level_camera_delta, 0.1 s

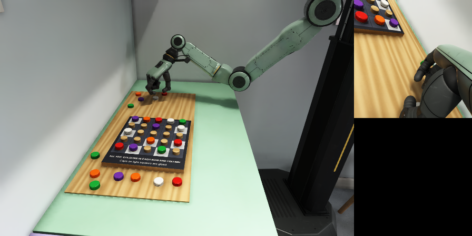R -85 472 1104, -1 100 0, -84 -1 -55, 21, tips 22 29 129, 23 84 130, 8 52 89, -13 49 80. Base. Camera 527, 0 48 88, 100 -1 0

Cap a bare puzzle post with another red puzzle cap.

R508508549500502499501t500500500i500500500m500500500r500500500 B500500500
